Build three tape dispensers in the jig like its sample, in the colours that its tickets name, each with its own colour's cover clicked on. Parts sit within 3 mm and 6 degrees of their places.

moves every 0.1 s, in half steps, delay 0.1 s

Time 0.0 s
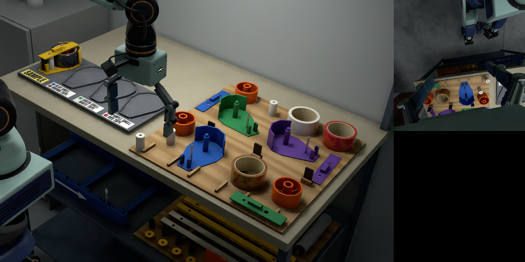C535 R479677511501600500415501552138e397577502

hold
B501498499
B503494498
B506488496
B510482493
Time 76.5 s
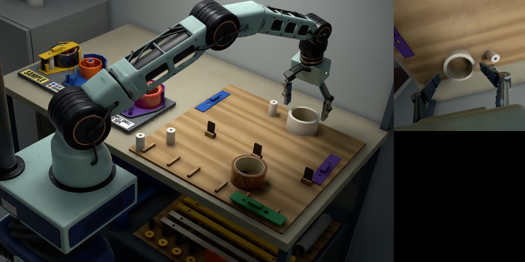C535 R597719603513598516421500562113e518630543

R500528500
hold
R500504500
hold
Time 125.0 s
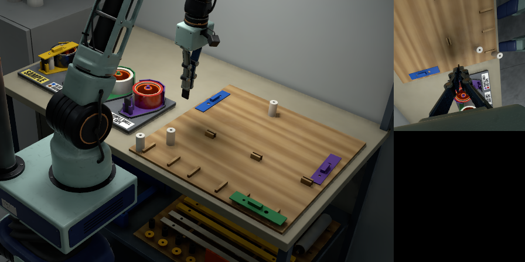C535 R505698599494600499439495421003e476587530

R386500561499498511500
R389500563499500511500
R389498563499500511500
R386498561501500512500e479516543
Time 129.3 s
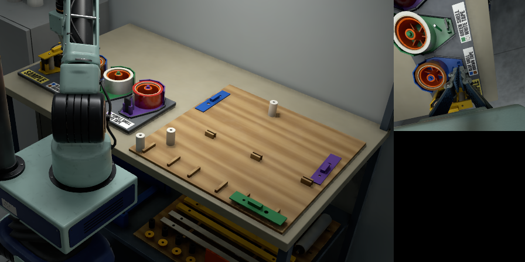C535 R415715648500600500439500421003e440612570

R496522499
R496526499
R498520499
hold
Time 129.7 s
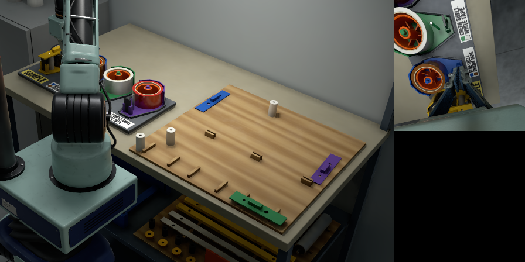C535 R414720648500600500439500421003e439614572

hold
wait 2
R498502501500500500514
R498502501500500500506
R500502500
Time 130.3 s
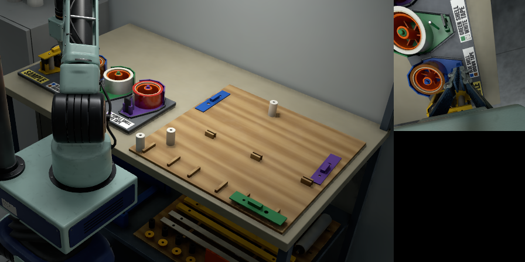C535 R414720648500600500439500421009e439614572

hold
hold
hold
R500486500
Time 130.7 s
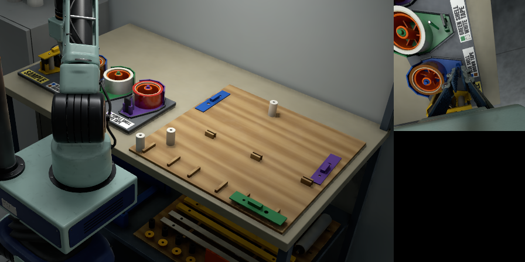C535 R414721647500600500439500421012e439614572

R501468498500502500504
R511444489500508500500
R530430475500516500505
R557436453500530500500
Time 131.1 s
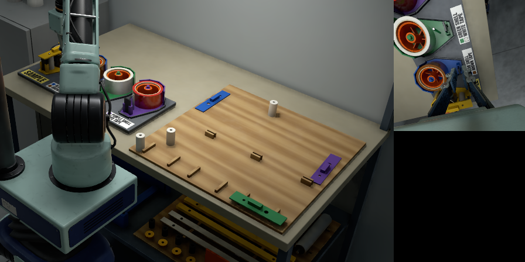C535 R416712646500600500435501424017e440611569

R580458432498542501504
R590480423498548501500
R592494422498550499504
R594500420498552499500
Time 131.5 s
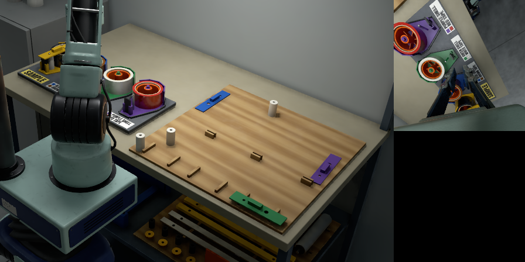C535 R433704631500600501415500448023e446596555

R594500420498550499504
R594502420498550499500
R592502422498550501504
R594502421498550499500
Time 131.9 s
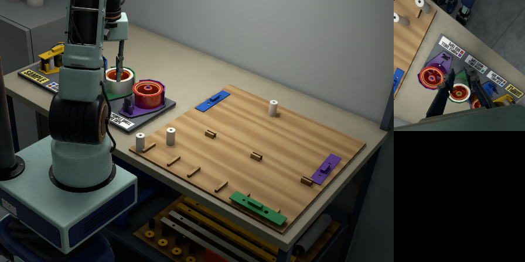C535 R453704613500600501401500484031e451587541

R596502419498550499504
R592502422498548499500
R592502422498550499504
R592506422499550498500
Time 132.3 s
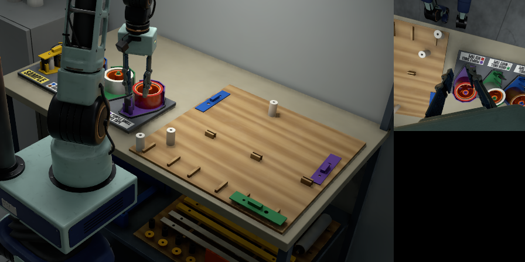C535 R474705596500600500402500522040e455582529

R592508422500550500504
R584516429498544501500
R572524440498538499500
R547528460498526499500
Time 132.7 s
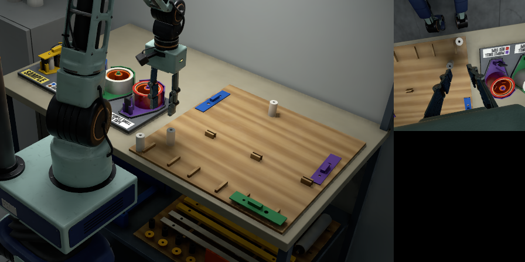C535 R493708579499600500416499554046e458580522

R522526481499512498500
R507516494
R502504499
hold
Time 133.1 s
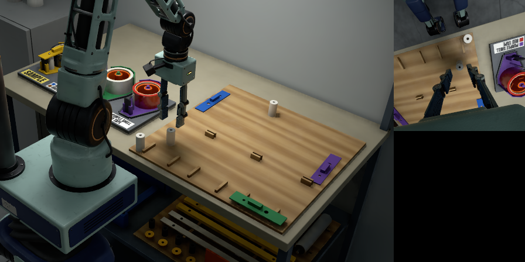C535 R497712575500600500421500562046e460581524

hold
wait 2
R498512501
R498524501
R500542500
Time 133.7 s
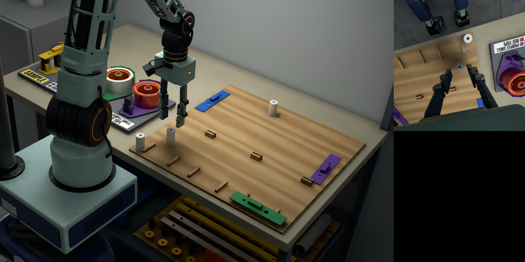C535 R497713575500600500421500561046e461581525

R500552500
R500544500
R500530500
R500514500
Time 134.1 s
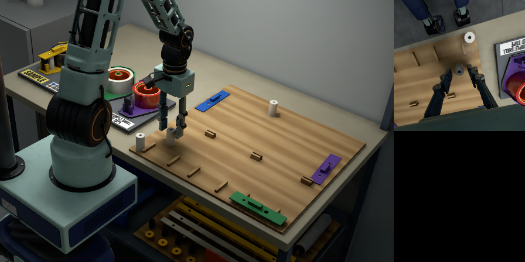C535 R497722575500600500421500561046e464584531

R500504500
hold
R500500500500500500460
R500500500500500500460
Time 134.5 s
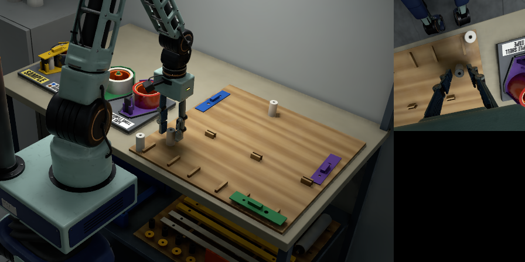C535 R497724575500600500421500561046e465585533

R500500500500500500460
R500500500500500500467
hold
hold
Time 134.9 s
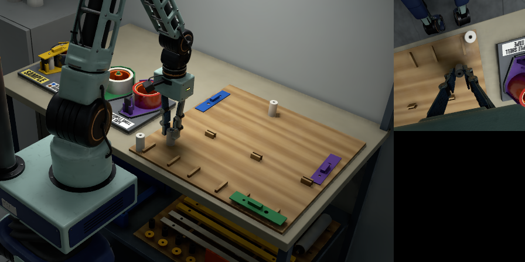C535 R497724575500600500421500561023e465585533

hold
hold
R500484500
R500464500
R499432502
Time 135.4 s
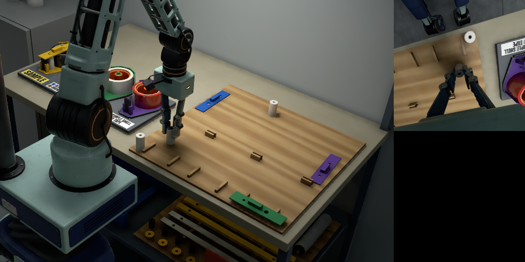C535 R497722575500600500421500561023e464585532

R494408508
R474406534
R450422564
R431450588
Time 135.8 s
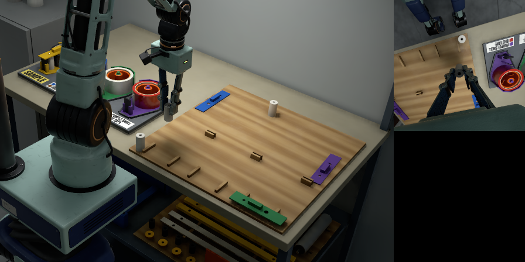C535 R494704580500600501421500561023e458580521

R423474596
R425492594
R428502591e485520558
R435516581
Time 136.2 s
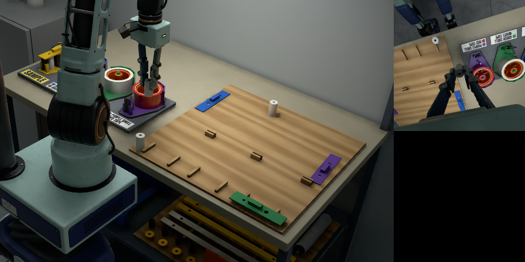C535 R478698600500600499421501561023e455582528

R443528570
R465532545
R483532521
R495518505
